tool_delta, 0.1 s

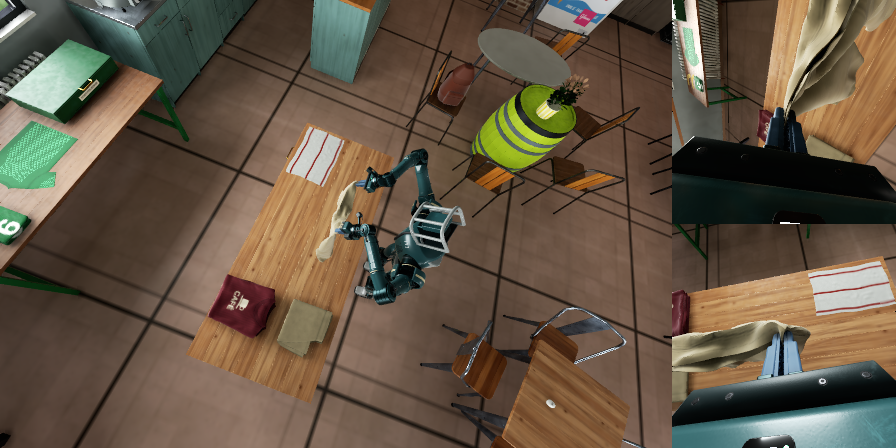R 339 1390 770, -59 77 24, 31 -5 95, 3. L 219 1390 479, -57 79 23, 73 61 -29, 4. Base. Camera 2724, 14 93 35, 99 -15 0

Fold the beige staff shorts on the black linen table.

R500500500500500500499 L500500499500500500502 B500500500
